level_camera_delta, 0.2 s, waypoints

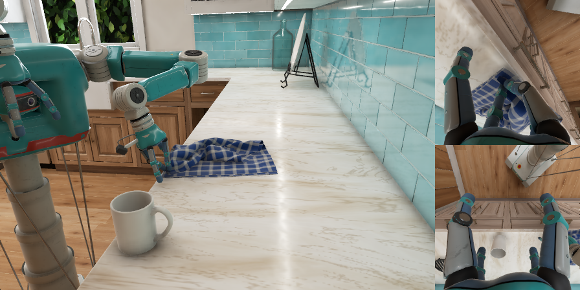R -402 168 601, 0 100 0, 81 0 58, 126, tips 0 -73 123, 72 0 123, 0 72 123, -72 0 123. L -163 376 819, 34 94 0, -94 34 1, 0, tips 0 1 122, 75 0 122, 0 -9 129, -78 0 121. Camera 401, -1 36 93, 100 3 0

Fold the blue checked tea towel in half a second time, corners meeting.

R500500500 L498500498t500478483i501500500m500546465r500500500
